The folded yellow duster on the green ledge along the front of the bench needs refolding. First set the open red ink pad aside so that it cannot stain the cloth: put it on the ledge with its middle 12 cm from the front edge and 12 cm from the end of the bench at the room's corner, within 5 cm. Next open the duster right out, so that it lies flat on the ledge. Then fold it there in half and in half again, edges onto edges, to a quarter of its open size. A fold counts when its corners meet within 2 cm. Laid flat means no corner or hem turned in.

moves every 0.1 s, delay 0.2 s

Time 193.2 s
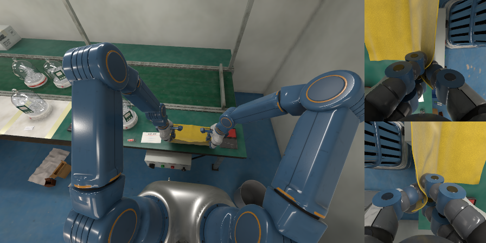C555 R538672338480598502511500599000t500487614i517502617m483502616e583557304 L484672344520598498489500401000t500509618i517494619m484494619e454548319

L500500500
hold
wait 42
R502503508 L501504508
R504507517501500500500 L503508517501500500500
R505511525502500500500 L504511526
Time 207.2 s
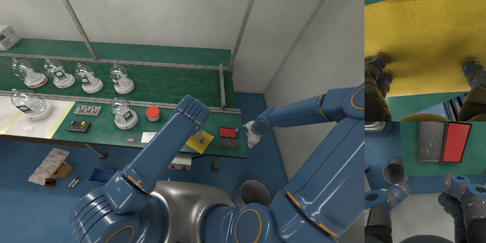C555 R584666339502598517510483598040t500468616i515530618m485531618e592547290 L518704363500600500578500437100t500562616i515440617m485439617e507588317

L496501500500507500500
L492501499500514499500
L490501498499517499500
L490501498499518500500
L490501499500518500500
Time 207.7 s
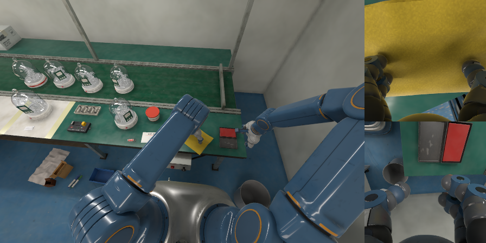C555 R584666339502598517510483598040t500468616i515530618m485531618e591547290 L516704362500600500568500427100t500562616i515440617m485439617e504587319

L490501499500517500500
L489501500499517500500m499500500
L489501500499517499500
L489501500499517499500
L489501500500518500500i500500501
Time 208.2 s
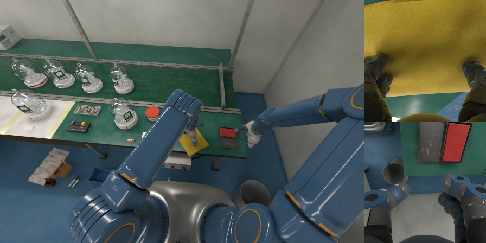C555 R584666339502598517510483598040t500468616i515530618m485531618e591547290 L510704362500600500541500409100t500562616i515440617m485439617e498585322

L489501498500518500500
L489501497499517500500
L489501497499517500500
L489501497499517500500
L489501498499517500500
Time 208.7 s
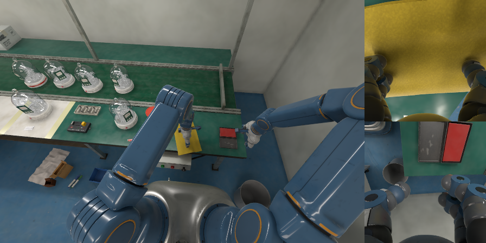C555 R584666339502598517510483598040t500468616i515530618m485531618e591547290 L505704361500600500508500400101t500562616i515438618m485439617e492583325

L489501498499517500500i499502500
L492501497499513500500
L496501497500508500500m500501500
L498501496500504500500i500503500
L499501496
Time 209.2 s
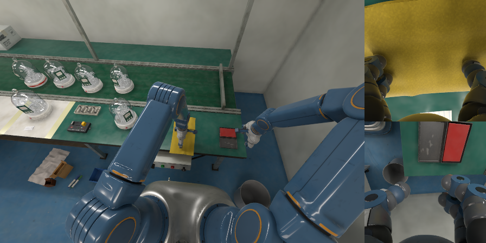C555 R584666339502598517510483598040t500468616i515530618m485531618e592547290 L500704360500600500480500402101t500562616i515439617m484439617e488581326

hold
L500501498
Lt500500499i501501500
hold
hold
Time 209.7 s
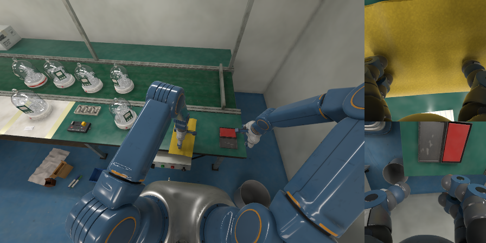C555 R584666339502598517510483598040t500468616i515530618m485531618e591547290 L500705359500600501478501403100t500562616i515440617m485439617e488581326

hold
L500501498499498501500
L500501497499497501500t500500501
L500501496499496500500
L500501496499496500500
L500501496499497500500
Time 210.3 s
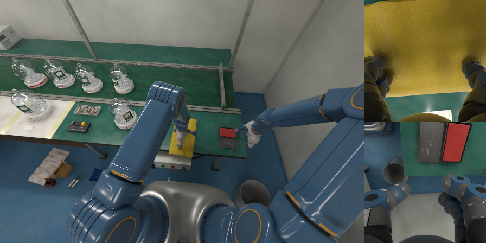C555 R584666339502598517510483598040t500468616i515530618m485531618e591547290 L500705359500600500480500402100t500562615i515439617m485439617e488581326

Lm500501501
L500501498
Li500501501m500502501
hold
hold
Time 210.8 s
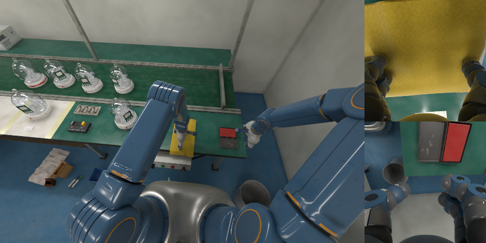C555 R584666339502598517510483598040t500468616i515530618m485531618e591547290 L500704357500600500483500401100t500562616i516439618m485439617e488580326

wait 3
L500492497t500495500i500506500m500506500
L500484493500499499500t500489500i500511500m500511500
L500485488505500493500t500489500i500511500m500511500
L500492481511501487500t500489500i500511500m500511500
L499496477514502483500t500489500i500511500m500512500
L499497475514503482500t500499500i500501500m500501500
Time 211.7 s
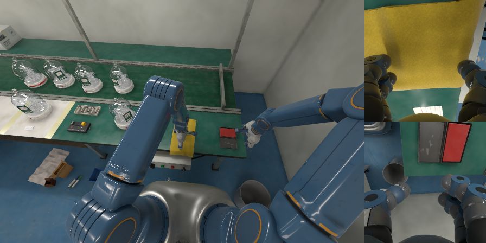C555 R584666339502598517510483598040t500468616i515530618m485531618e591547290 L500700353507600506484507402082t500553616i516448618m485448618e481572326

L499497474515503482500t500495500i500504500m500504500
L500497474515502482500i500503500m500503500
L500500475515502482500i500505500m500505500
L500504477517502484500t500496500i500505500m500505500
L500509481520502489500t500496499e475550503
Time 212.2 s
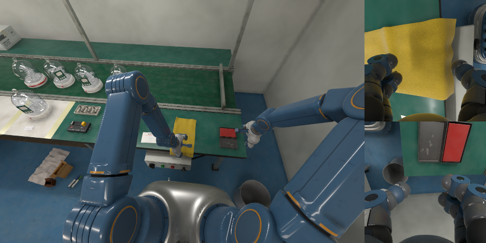C555 R584666339502598517510483598040t500468616i515530618m485531618e592547290 L499698340539587531487539409068t500546616i516455618m485455618e452580332

L500513484521501494500t500498500
L499514486520500497500t500497499i500503499m500503499
L498513488518500498500t500499500i500501500m500501500
L498510491514500499500t500500499
L499507493510500499500t500501500m500499500
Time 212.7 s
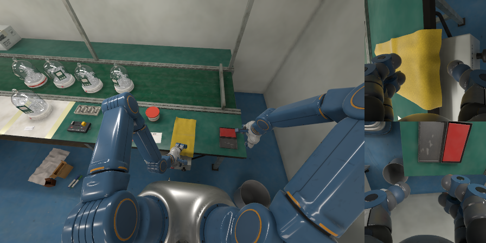C555 R584666339502598517510483598040t500468616i515530618m485531618e591547290 L499704330552564557492570429059t500542616i516460617m485460617e446606332

L500504496506500499500
hold
hold
hold
L500503502504500500500
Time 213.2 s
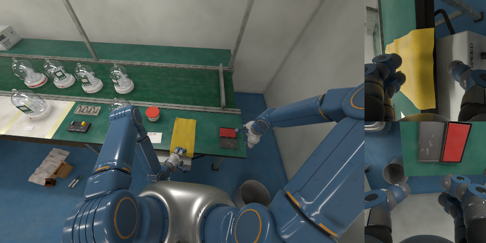C555 R584666339502598517510483598040t500468616i515530618m485531618e591547290 L499706328553555565493579439060t500542616i516460618m485459617e447613331

L500506505509500499500
L500508508513500499500
L500508510516500499500
L500506512515500498500
L500503513513500498500
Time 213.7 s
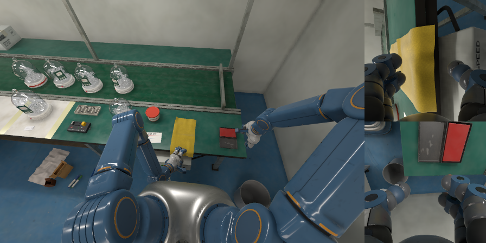C555 R584666339502598517510483598040t500468616i515530618m485531618e592547290 L499709330554544572494587451060t500542616i516460618m485459617e448623328

L501501512510499499500
L501500509507499499500
hold
hold
hold
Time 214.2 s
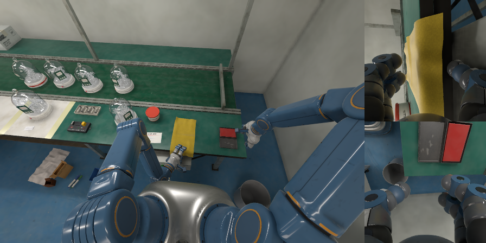C555 R584666339502598517510482598040t500468616i515530618m485531618e591547290 L499710336554528579497595469060t500542616i516460618m485459617e449628327

Lt500495500i500505500m500505500
L500500500
L500499500i500505500
L500498499t500495500i500506500m500505500
L500498498t500495500i500506500m500505500
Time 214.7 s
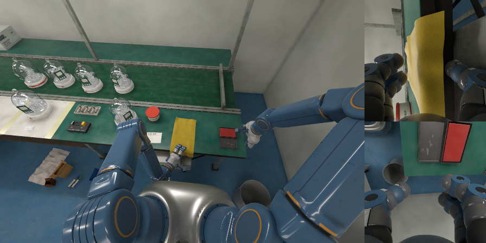C555 R584666339502598517510483598040t500468616i515530618m485531618e591547290 L499710336554528579497595469052t500538616i516464618m485463617e449628326

L500498498t500495500i500506500m500505500
Lt500495500i500506500m500505500
L500498499t500495500i500506500m500505500
L500498498t500495500i500506500m500505500
L500498498t500495500i500506500m500505500
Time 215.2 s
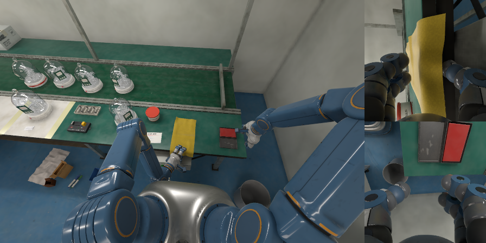C555 R584666339502598517510483598040t500468616i515530618m485531618e591547290 L499709336554527580497595469039t500531616i516471618m485469617e449628326

L500498498t500495500i500506500m500505500
Lt500495500i500506499m500505500
L500498499t500495500i500506499m500505500
L500498499t500495500i500506500m500505500
L500498498t500495500i500505500m500505500
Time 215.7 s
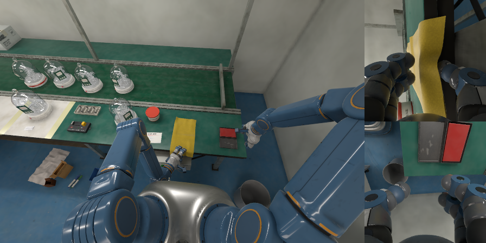C555 R584666339502598517510483598040t500468616i515530618m485531618e591547290 L499709335554528579497595469025t500525616i516478617m485475618e449628327

L500498498t500495500i500505500m500505500
L500498499t500500499i500506500m500506500
L500498499t500501499i500507501m500506499
Li500507503m500506500
L500499500i500508501m500506500
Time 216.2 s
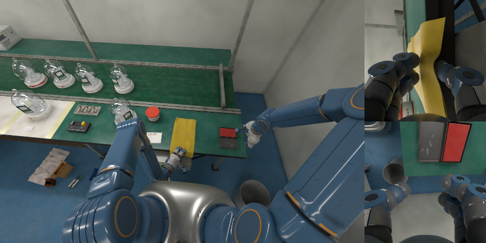C555 R584666339502598517510483598040t500468616i515530618m485531618e591547290 L499708334554528580497595469016t500522616i516485618m485482618e449627327

Li500507499m500506502
Li500507497m500507502
L500499499i500505498m500508501
hold
L500498500
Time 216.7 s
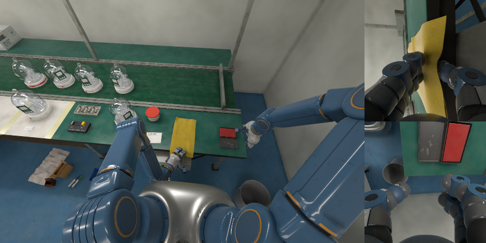C555 R584666339502598517510483598040t500468616i515530618m485531618e591547290 L499708334554528579497595469010t500523616i516493619m485488621e449627327

Lm500505497
L500498500
Li500497501m500503498
L500498499t500496499i500501499m500502499
Lt500492498i500504498m500504498
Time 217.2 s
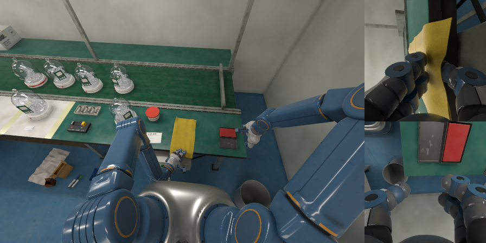C555 R584666339502598517510483598040t500468616i515530618m485531618e591547290 L499707334554527580497595469005t500524616i516494619m485497617e449626327

L500499500t500489496i500507497m500506497
L500498500t500490496i500506497m500506496
Lt500491496i500505497m500507495
L500499500
hold
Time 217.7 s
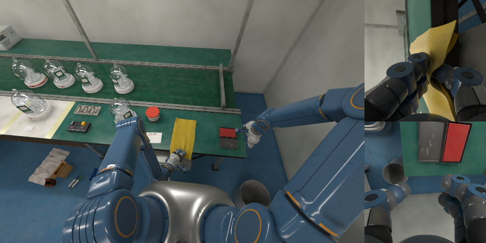C555 R584666339502598517510483598040t500468616i515530618m485531618e591547290 L499706334554527580497595469000t500518614i516499616m485497617e449626327

hold
hold
L500492501497500501500
L500483502492500501500
L500478504486500501500
L501476505482500502500
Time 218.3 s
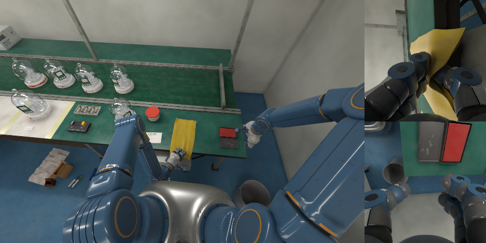C555 R584666339502598517510483598040t500468616i515530618m485531618e591547290 L499702335554533578496593464000t500517614i517500616m485498617e448620329

L501476506480501502500
L501477506479501502500
L501481505479500502500
L501485504479500502500
L501486504479500502500
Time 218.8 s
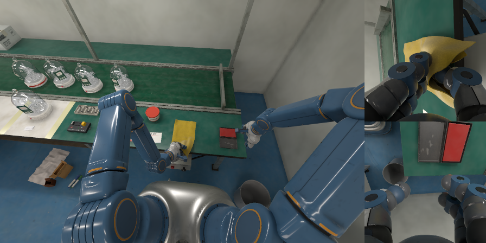C555 R584666339502598517510483598040t500468616i515530618m485531618e591547290 L499690338552561560492573432000t500517614i517500615m484498616e445590332

L500486505479500502500
L501486505479500502500
L500486505479500502500
L500485506479501502500
L500485506479501503500
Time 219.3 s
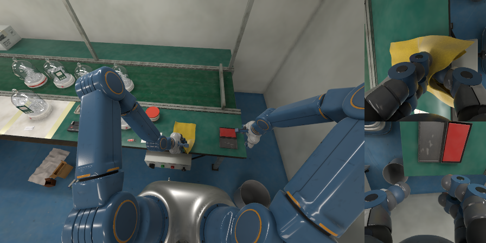C555 R584666339502598517510483598040t500468616i515530618m485531618e591547290 L500683341549581532491541409000t500517614i517500615m484498616e442567327

L500486505479500503500
L501487504481500502500
L500489503484501501500
L500492503488501501500
L500495502494500501500
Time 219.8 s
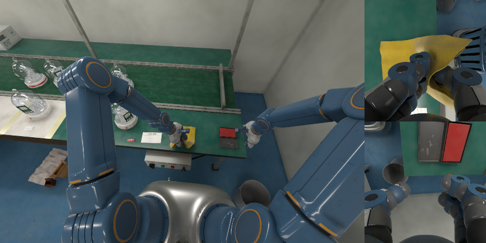C555 R584666339502598517510483598040t500468616i515530618m485531618e591547290 L500675344546589500489506401000t500517614i517501615m484498616e439561324

L501498500498500500500
hold
hold
hold
hold
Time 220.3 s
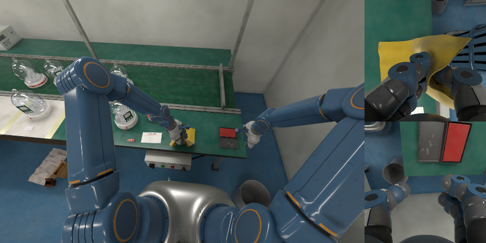C555 R584666339502598517510483598040t500468616i515530618m485531618e592547290 L500674344545589495489500401000t500517614i517501615m484498616e439561324

L501505508
L501510517501500500500
L502515523502500500500
L502518526503500500500
L502521525504500500500
L502523523505499499500
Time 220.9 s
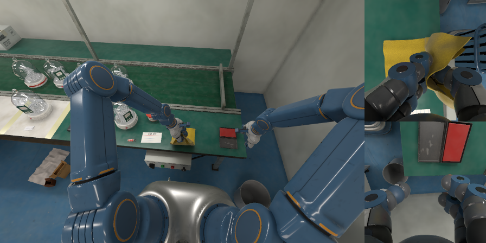C555 R584666339502598517510483598040t500468616i515530618m485531618e591547290 L501679352545589497489502401000t500517614i517501615m484498616e440569327

L502526520506500499500
L502528517507500499500
L501527513
L500525510
L500520506
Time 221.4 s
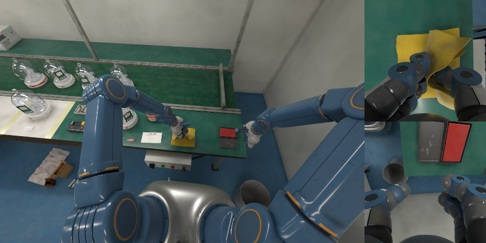C555 R584666339502598517510483598040t500468616i515530618m485531618e591547290 L502693364547588505489512401000t500517614i517500615m484498616e442584331

L500515503
L500507501
L500502500
hold
hold
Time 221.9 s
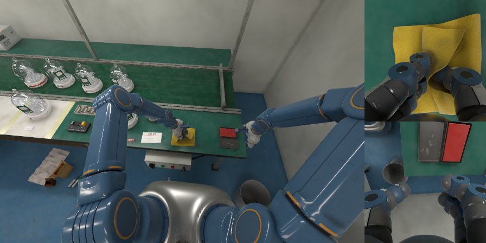C555 R584666339502598517510483598040t500468616i515530618m485531618e591547290 L502702366547588506489512401000t500517614i517500615m484498616e443591332

hold
L500499498t500496498i498500500m501504498
L499498498t500503500i498488504m501491502
L499498500t500512501i498476504m501479503
L500499503t500515502i499472502m501473502
L501499506501500500500i500476501m500476501
L501499507502500500500
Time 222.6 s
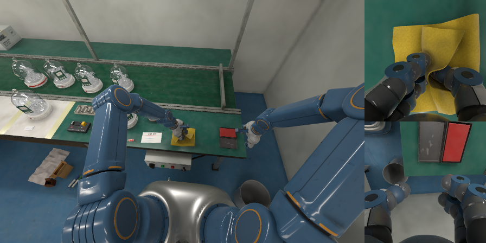C555 R584666339502598517510483598040t500468616i515530618m485531618e591547290 L502701366547588506489512401008t500521615i515491618m485491618e443591332

L501499509503500500500i500490499m500490499
L501499512505500500500i500494499
L502499514506500499500
L502499515506500499500
L501499516506500500500
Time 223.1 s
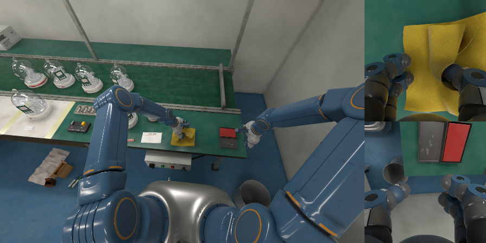C555 R584666339502598517510483598040t500468616i515530618m485531618e591547290 L503701371547588511489518402038t500531616i515471617m485471617e443592332

L502498516505500500500
L502498516505500499500
L501498515505500499500
L500497513504500500500
L501495510
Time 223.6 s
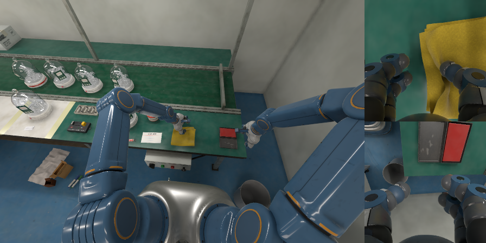C555 R584666339502598517510483598040t500468616i515530618m485531618e591547290 L504700380548586520490528405039t500532616i515470617m485470617e444595332

L502491506
L501485503499500500500
L500479499496500500500
L500476497494500500500
L500484497
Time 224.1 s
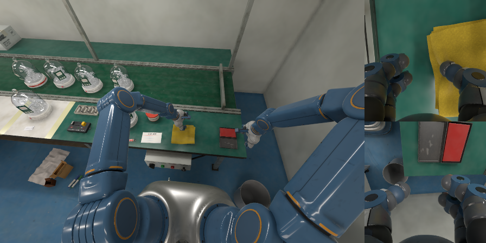C555 R584666339502598517510483598040t500468616i515530618m485531618e591547290 L504695384548585521489529405039t500532616i515470617m485470617e444591332

L500494499
hold
hold
L498496492501500500500
L497492483503500500500
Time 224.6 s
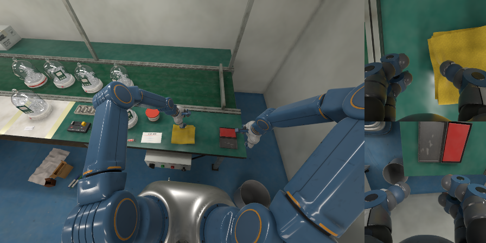C555 R584666339502598517510483598040t500468616i515530618m485531618e591547290 L504690384548586517489525404039t500532616i515470617m485470617e444587332

L496488474505500500500
L495487467507500499500
L495490463508500499500
L495494463507500499500
L496496468506500499500
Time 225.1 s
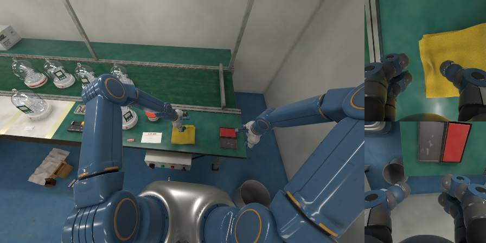C555 R584666339502598517510483598040t500468616i515530618m485531618e591547290 L502685371548584525490533406039t500532616i515470617m485470617e440575329

L496498474506500500500
L497499480504500500500
L498499486503500500500e502494499
L499499493e503497500
Le501499500
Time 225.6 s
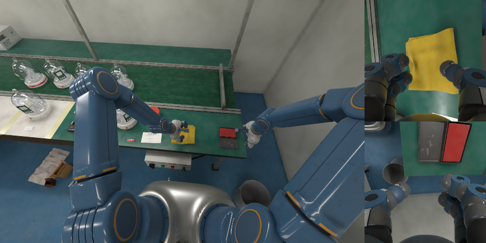C555 R584666339502598517510483598040t500468616i515530618m485531618e591547290 L500683356549581533491543410039t500532616i515470617m485470617e439570328

hold
hold
L502508506496498499500t500497500i500502500m500503500
L505517514491495499500t500494500i500508500m500505500
L507525520488493500500i500510500
